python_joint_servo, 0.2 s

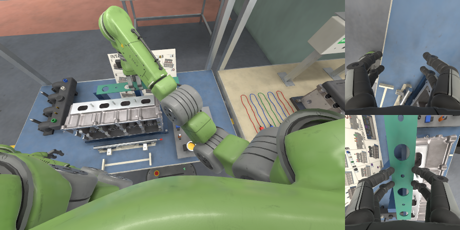R joints -34 30 73 14 109 161 -36, 518 100 290, 0 -1 -100, -100 1 0, 36, tips 18 -24 146, 18 28 146, -18 28 147, -18 -27 146. L joints 68 -9 48 74 120 148 -113, 232 570 67, 0 0 -100, 96 27 0, 88, tips 18 52 147, 18 -52 147, -18 -52 147, -18 52 147. Torso joints 643. Base. Camera 95 -6 750, 45 -7 -89, -14 -99 0
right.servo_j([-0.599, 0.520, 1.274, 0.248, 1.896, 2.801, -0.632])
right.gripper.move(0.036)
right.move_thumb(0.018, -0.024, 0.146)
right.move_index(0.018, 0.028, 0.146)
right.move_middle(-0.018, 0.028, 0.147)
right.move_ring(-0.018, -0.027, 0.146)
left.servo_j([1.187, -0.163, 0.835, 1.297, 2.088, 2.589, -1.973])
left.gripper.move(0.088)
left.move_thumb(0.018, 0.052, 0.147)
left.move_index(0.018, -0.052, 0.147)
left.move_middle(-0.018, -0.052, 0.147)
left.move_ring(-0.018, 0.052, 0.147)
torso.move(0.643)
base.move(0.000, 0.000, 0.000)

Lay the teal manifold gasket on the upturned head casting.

right.servo_j([-0.687, 0.602, 1.142, 0.303, 1.904, 2.798, -0.540])
right.gripper.move(0.021)
right.move_thumb(0.018, -0.009, 0.141)
right.move_index(0.018, 0.003, 0.138)
right.move_middle(-0.018, 0.003, 0.138)
right.move_ring(-0.018, -0.003, 0.138)
left.move_ring(-0.018, 0.052, 0.146)
